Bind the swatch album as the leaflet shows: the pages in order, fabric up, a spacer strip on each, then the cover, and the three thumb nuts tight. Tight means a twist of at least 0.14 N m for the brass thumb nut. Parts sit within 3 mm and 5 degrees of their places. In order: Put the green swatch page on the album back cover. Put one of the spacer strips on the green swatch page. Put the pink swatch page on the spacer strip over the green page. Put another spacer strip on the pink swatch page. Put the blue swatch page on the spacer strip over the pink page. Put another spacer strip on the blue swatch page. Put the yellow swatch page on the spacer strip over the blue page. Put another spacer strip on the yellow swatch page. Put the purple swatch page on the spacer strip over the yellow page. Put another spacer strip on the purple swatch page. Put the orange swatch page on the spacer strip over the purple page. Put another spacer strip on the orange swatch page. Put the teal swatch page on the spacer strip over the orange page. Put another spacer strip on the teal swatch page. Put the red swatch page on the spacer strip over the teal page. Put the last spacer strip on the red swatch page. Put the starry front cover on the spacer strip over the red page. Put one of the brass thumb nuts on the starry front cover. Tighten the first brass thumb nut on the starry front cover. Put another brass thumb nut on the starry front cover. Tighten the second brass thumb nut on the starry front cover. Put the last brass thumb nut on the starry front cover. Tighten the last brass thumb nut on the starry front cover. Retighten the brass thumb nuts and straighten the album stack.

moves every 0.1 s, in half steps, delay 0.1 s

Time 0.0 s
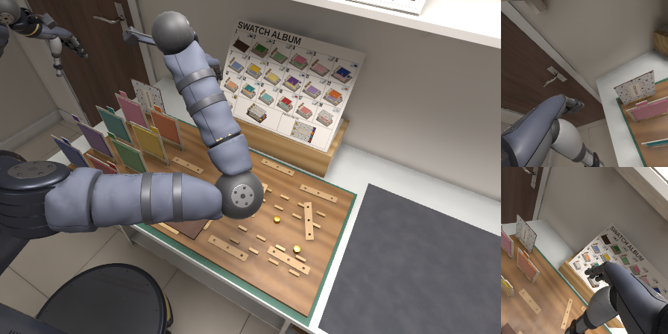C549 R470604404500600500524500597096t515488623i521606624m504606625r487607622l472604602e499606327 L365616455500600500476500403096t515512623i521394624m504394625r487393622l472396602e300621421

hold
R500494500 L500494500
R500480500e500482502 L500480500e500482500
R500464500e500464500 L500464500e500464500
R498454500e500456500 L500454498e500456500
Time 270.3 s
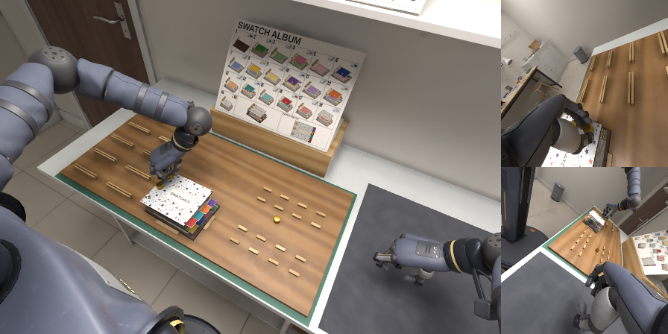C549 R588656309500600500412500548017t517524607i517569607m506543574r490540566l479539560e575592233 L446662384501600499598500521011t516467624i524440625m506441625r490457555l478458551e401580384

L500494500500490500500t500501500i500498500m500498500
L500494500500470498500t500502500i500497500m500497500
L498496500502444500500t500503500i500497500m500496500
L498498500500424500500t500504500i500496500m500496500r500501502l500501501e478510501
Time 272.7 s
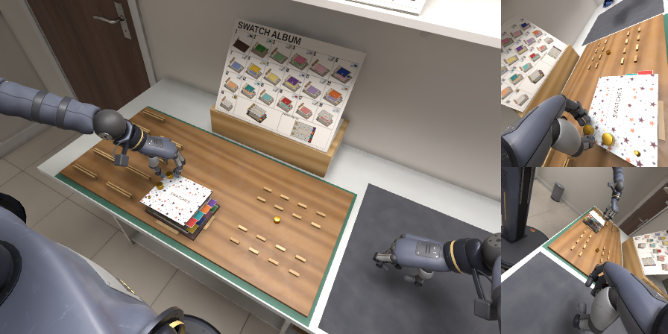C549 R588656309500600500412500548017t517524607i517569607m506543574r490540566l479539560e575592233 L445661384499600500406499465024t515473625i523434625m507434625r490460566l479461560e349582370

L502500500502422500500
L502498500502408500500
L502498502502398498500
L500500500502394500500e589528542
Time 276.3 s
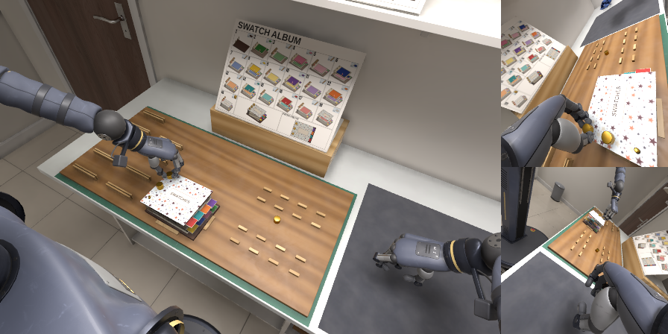C549 R588656309500600500412500548017t517524607i517569607m506543574r490540566l479539560e575592234 L445662384500600500403500477011t515466625i524440625m506440625r490459557l479459552e354571372

L502500500500538500500r500498499l500499499e498516502
L502500500500544500500e484550500
L502500500500552500500e490562503
L502500500498556500500e496562503
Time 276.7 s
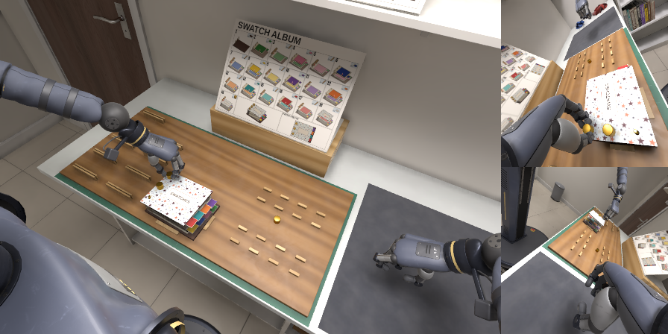C549 R588656309500600500412500548017t517524607i517569607m506543574r490540566l479539560e575592233 L445662384500600501400499506012t515467625i524441625m506440625r490458556l478458551e355573373

L502500498498560500500
L502500498500580502500
L502500498500602502500
L502500498498612500500e586518536
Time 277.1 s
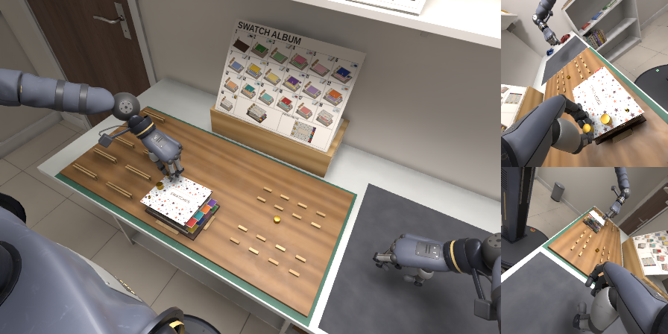C549 R588656309500600500412500548017t517524607i517569607m506543574r490540566l479539560e575592233 L445662384500600501415499552011t516467625i524441625m506440625r490457556l478458551e358583375

L502500498498614500500
L502500498500614502500e597504527
Re500504500 L503500496500612502500
L501500496500614502500e595496517
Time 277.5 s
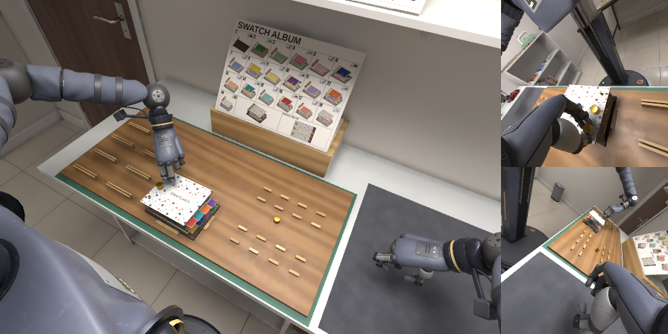C549 R588656309500600500412500548017t517524607i517569607m506543574r490540566l479539560e575591234 L445662384501600501481499598011t516467625i524441625m506440625r490457556l478458551e376586382

Re499504496 L501500496500614502500e588488508
L501498496501614504500e578480504
L501500496501614504500
L498500498500614502500e551482499
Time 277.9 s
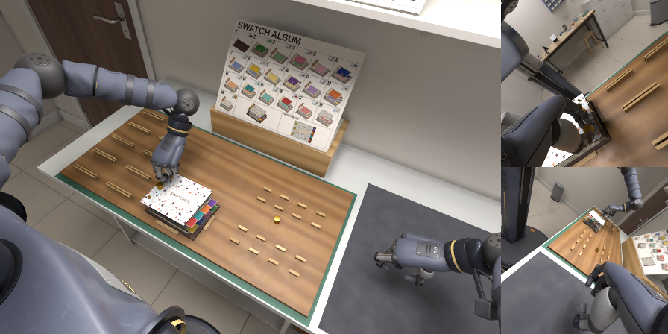C549 R588656309500600500412500548017t517524607i517569607m506543574r490540566l479539560e575592233 L445662384501600500560499580011t516467625i524441625m506440625r490457556l478458551e394583385

L498500498500606502500t498482494
L500500498502566502500
L498500498502524502500
L498500498
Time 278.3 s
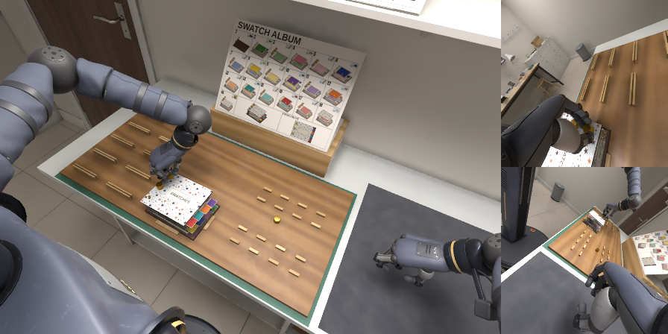C549 R588656309500600500412500548017t517524607i517569607m506543574r490540566l479539560e575592233 L446662384501600500597499522011t516467625i524440625m506440625r490457556l478458551e401580385

hold
Lt499487496i499505498m500505498
L498500498500504502500t500495499i500502499m500502499
Lt500501500i500499500m500499500
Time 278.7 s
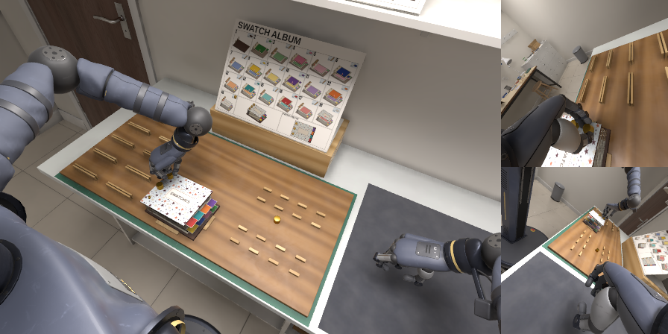C549 R588656309500600500412500548017t517524607i517569607m506543574r490540566l479539560e575592233 L446662384501600500598499520012t515467625i524440625m506440625r490457556l478458551e401580384

L498498498500490500500t500502500i500498500m500498500
L498494498500470500500t500503500i500497500m500497500
L498496500500446500500t499504500i500496500m500496500e490504501
L500498500502424500500t499504499i500496500r500500503l500502504
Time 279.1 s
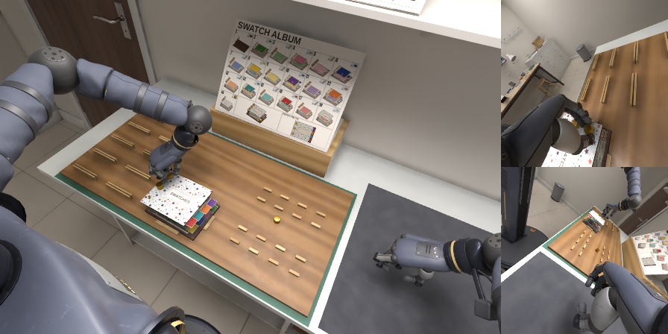C549 R588656309500600500412500548017t517524607i517569607m506543574r490540566l479539560e575593233 L445661384500600500594500534018t516471625i524438625m506437625r490457556l478458551e400581385

L500498500502408500500t499502499r500501504l500501503
L500498502500400500500m500499500r500502507l501502506e451514502
L498500502498396498500t500499500r500501504l500500503
L498500500500394498500r500499503l500500503e430506497
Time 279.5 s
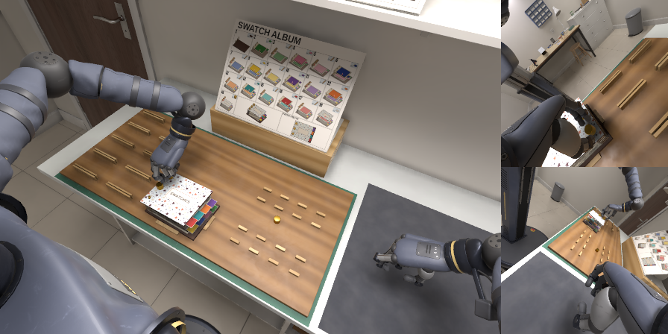C549 R588656309500600500412500548017t517524607i517569607m506543574r490540566l479539560e575592233 L446661384500600501550500586024t515473624i524434625m506434625r490459562l478460556e390584385

L500500500500394500500r500500502l500500502
L502500500500394500500e419498487
L500500500500394498500
L498500500500394498500r500501502l501500501
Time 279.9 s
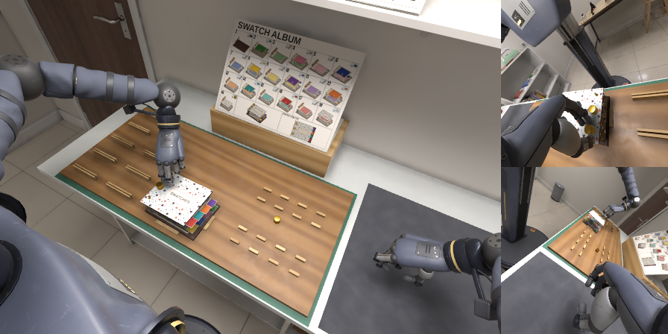C549 R588656309500600500412500548017t517524607i517569607m506543574r490540566l479539560e575592233 L446661384499600500483499598023t515472624i524434625m506434625r490459564l478460558e378584383

L498500500500394498500e409492470
L500500500502398498500
L500498498502408498500l500501501
Re500500498 L500500498502420498500e453476476
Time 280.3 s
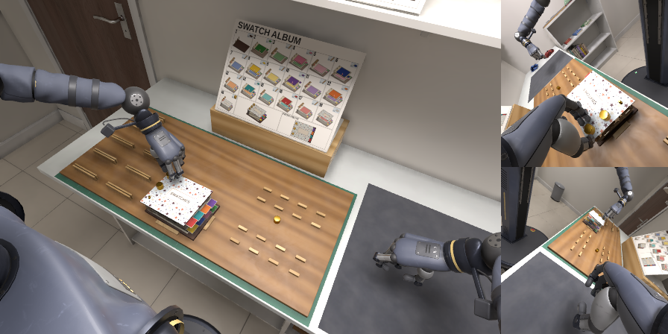C549 R588656309500600500412500548017t517524607i517569607m506543574r490540566l479539560e575592234 L445661384499600500418499557023t515472624i524434625m506434625r490460566l479460559e360582377

L500500498502428498500
L500498498500438498500
L500498498498444498500e483492490
Re500504500 L500500498500446500500e481510491
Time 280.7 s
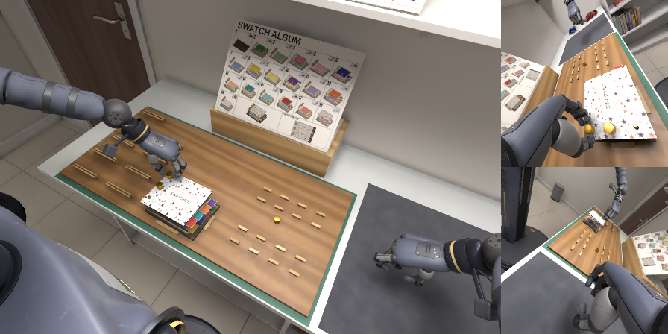C549 R588656309500600500412500548017t517524607i517569607m506543574r490540566l479539560e575592233 L445661384499600500400499506023t515472624i524434625m506434625r490460566l479461560e353577372

L500500500500446500500
L500500500500442500500
L500498502500438500500
L500500502500436500500
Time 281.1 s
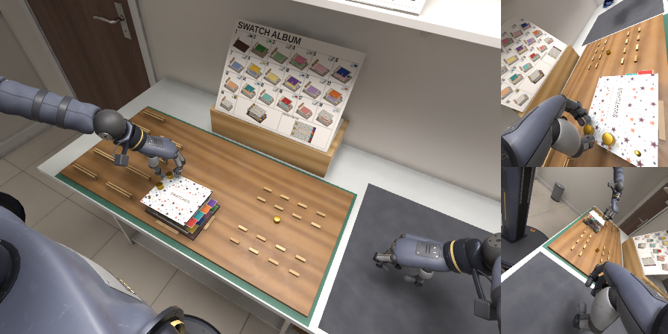C549 R588656309500600500412500548017t517524607i517569607m506543574r490540566l479539560e575592233 L445661384499600499406499466023t515472624i524434625m506434625r490460566l479461560e349581370

L500500502502426500500
L502500500502410500500e545522528
L502500500500400500500
L502500500500396500500
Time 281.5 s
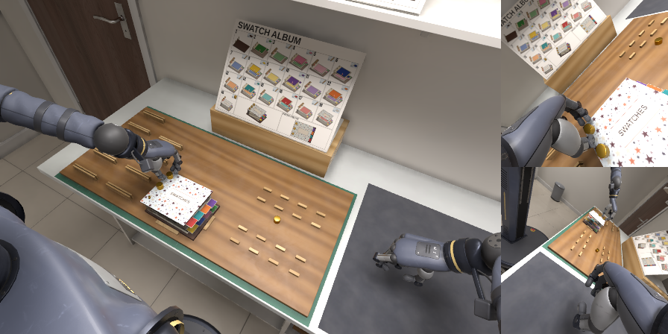C549 R588656309500600500412500548017t517524607i517569607m506543574r490540566l479539560e575592233 L445661384500600499439499421023t515472624i524434625m506434625r490460566l479461560e354586373

L500502500500394502500e602526540
L500502500500392502500
L500500500502402502500
L498504498499416504500e575528512
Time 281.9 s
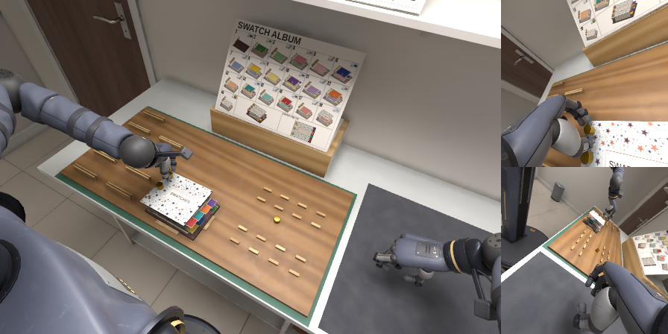C549 R588656309500600500412500548017t517524607i517569607m506543574r490540566l479539560e575592233 L445661384501600500523499403023t515472624i524434625m506434625r490460566l479461560e377595382

L498504498497434504500e559512508
L500502498500452502500e541496508
L500502500500472500500
hold
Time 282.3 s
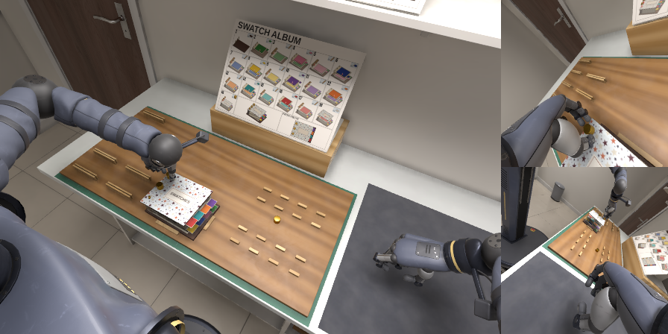C549 R588656309500600500412500548017t517524607i517569607m506543574r490540566l479539560e575592233 L445662384501600500562500422023t515472624i524434625m506434625r490460566l479461560e386596383

L500500500
hold
Li500501500m500501500
L500500500500490502500t500495500i500505500m500505500e510490503
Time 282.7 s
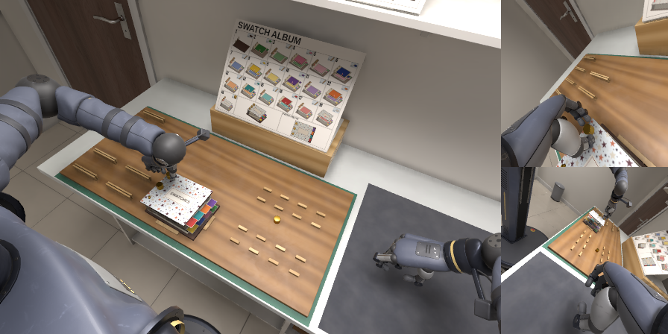C549 R588656309500600500412500548017t517524607i517569607m506543574r490540566l479539560e575592233 L445662384501600500564500423023t515472624i524434625m506434625r490460566l479461560e386596383

L500500500500476502500e522482505
L500498500500480500500i500505500m500505500
L500500500500498500500t500501500i500505500m500505500
L498500502500524500500i499505500m500501500
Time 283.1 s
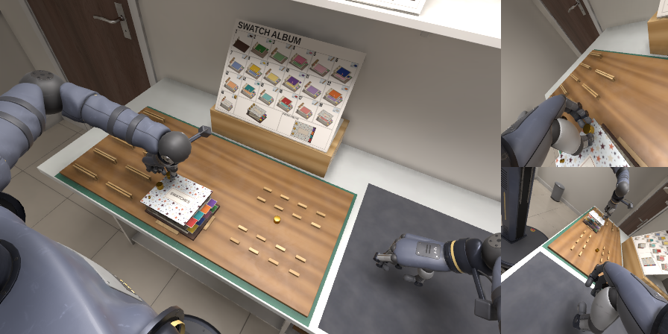C549 R588656309500600500412500548017t517524607i517569607m506543574r490540566l479539560e575592233 L445662384500600500572500431015t515469625i524439625m507439626r490460566l479461560e389594384

L500500500500548500500t501494498i499502499m500502498l500500499e478476501
L500500500500572500500t501486496i499503498m500504497r500500497l500500498
L500500500500596500500t501482495i499504498m499506498l501500497
L498500500500608500500t500487497m499504499r500500497
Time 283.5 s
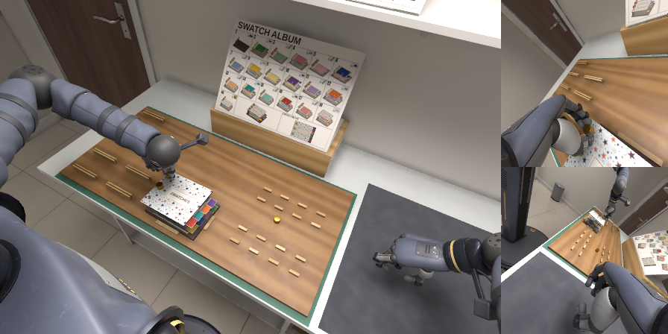C549 R588656309500600500412500548017t517524607i517569607m506543574r490540566l479539560e575593233 L445662384500600500546500411013t515469624i524441625m507440625r490460565l479461559e384590384

L498498502500612498500t500487496i499505498m500505498r500500497l501499497
L498500502500612498500t500486495i499507497m500506497r500500497
L498500502500612500500t500484495m500507497r500500497l500500498e399474458
L500498500500604500500r500500497l500500498
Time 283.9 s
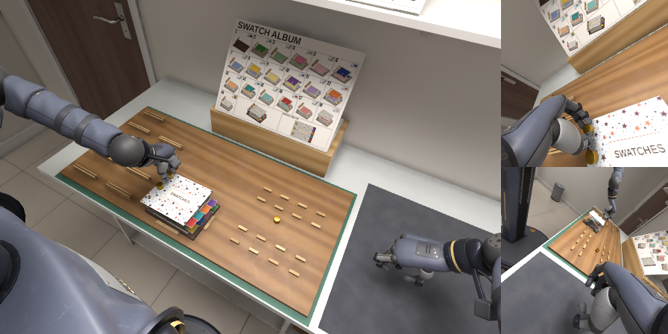C549 R588656309500600500412500548017t517524607i517569607m506543574r490540566l479539560e575593233 L445662384499600500466499406012t516467624i524441625m506441625r490460561l479460555e363585378

L500500500500592498500t499484495l500500498
L500500500498584498500r500499498l500499498e474466482
L500498500498568498500
L502498500500550498500
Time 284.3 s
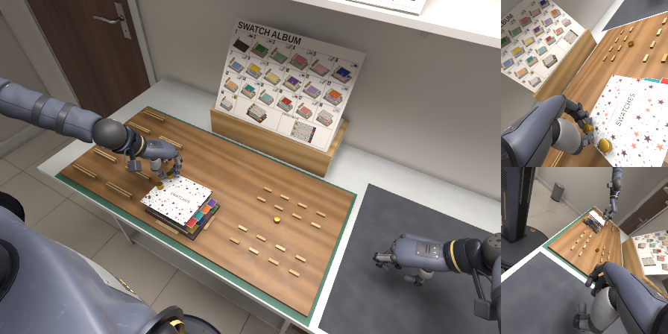C549 R588656309500600500412500548017t517524607i517569607m506543574r490540566l479539560e575592233 L445662384499600500412499452011t515467624i524440625m506440625r491460558l479460553e352579372

L502500500500542498500t500485495i498507498r499499499l500499499e525456509
L502500500500540500500e527462510
L502500500500538500500e513488506
L502500500500542500500r500499499l500499499e496524501
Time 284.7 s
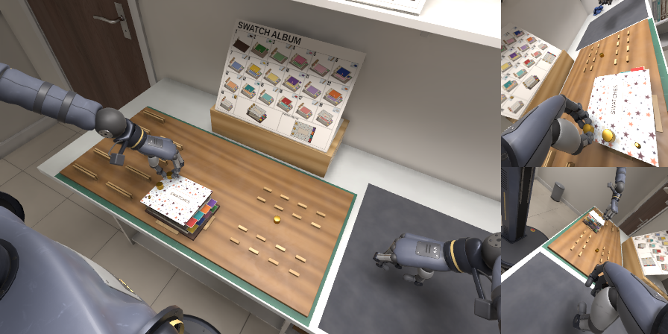C549 R588656309500600500412500548017t517524607i517569607m506543574r490540566l479539560e575593233 L445662384500600500401500488011t515467624i524441625m506441625r490459557l478459552e355571373

L502500500500548500500e488546500
L500500500500554500500e490556501
L500498500500556500500e499556504
L500500500498562500500
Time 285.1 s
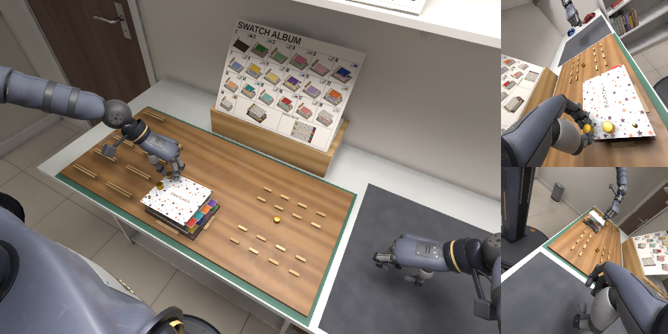C549 R587656309500600500412500548017t517524607i517569607m506543574r490540566l479539560e575592233 L445662384500600501402500519012t515467624i523441625m506441625r490458556l478458551e354578373

L500500500500584500500t499484495r500499499
L500500498500604500500
L500500498500612502500e588516536
L500500500500614502500
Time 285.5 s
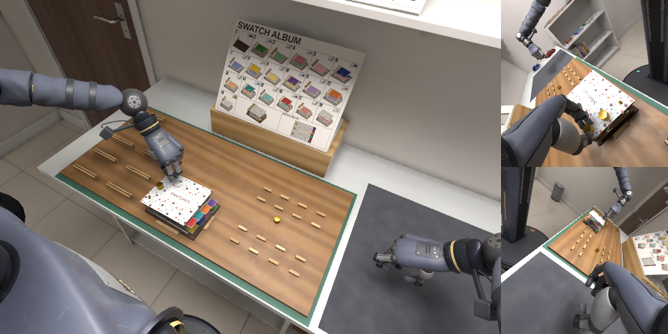C549 R588656309500600500412500548017t517524607i517569607m506543574r490540566l479539560e575593233 L445662384501600501430500571012t515467624i523441625m506441625r490457556l478458551e362586377

L500500498500614502500e599504527
L500500498500614502500
L500500498500614502500e591490514
L500500498499614504500e589480510
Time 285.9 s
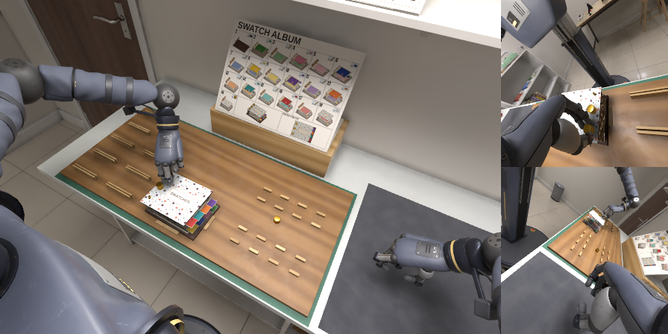C549 R588656309500600500412500548017t517524607i517569607m506543574r490540566l479539560e575592234 L445662384502600500516500599012t515467624i523441625m506441625r490457556l478458551e386586384

L500498498501614504500t498484495m500506498
L500498498502614502500e558486502
L498500498502614502500
L498500498502600502500e531478498
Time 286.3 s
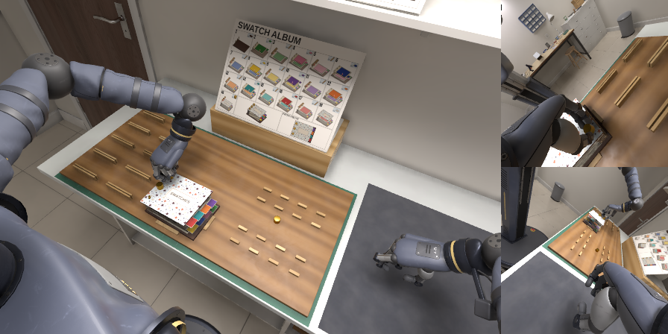C549 R588656309500600500412500548017t517524607i517569607m506543574r490540566l479539560e575593233 L446662384501600500578499562012t515467624i524440625m506440625r490457556l478458551e397583385

L498500498502558502500
hold
hold
L498500498500504502500t499486495i499506498m500506497
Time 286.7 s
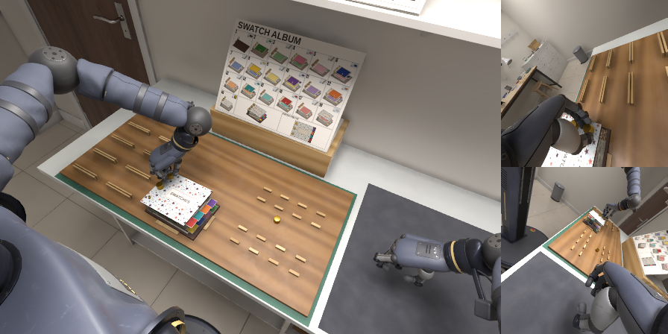C549 R588656309500600500412500548017t517524607i517569607m506543574r490540566l479539560e575593233 L446662384501600500598499520012t514467624i524440625m506440625r490457556l478458551e401580385

Lt499494498i500503499m500503499
L500498498500490500500t500501500i500499500m500499500
L500494498502470500500t500502500i500498500m500498500
L498494500502446500500t500503500i499497500m500497500
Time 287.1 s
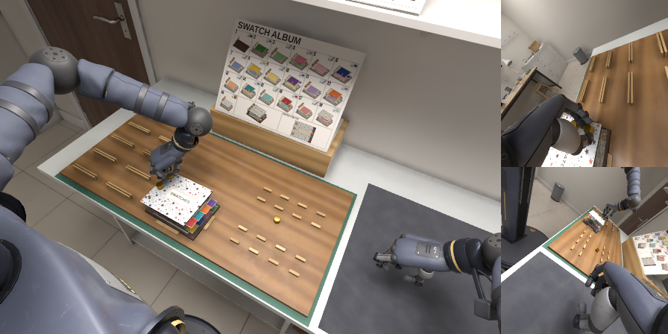C549 R588656309500600500412500548017t517524607i517569607m506543574r490540566l479539560e575593233 L446662384500600499598500522013t515468624i524440625m506440626r490457556l478458551e401580385

L498498500500426500500t500503500i500496500m500496500e477514503
L498500502500408500500t500503500i500497500
L498500502500398500500m500497500r500501501l500501501e455512502
L498502500500396500500r500501502
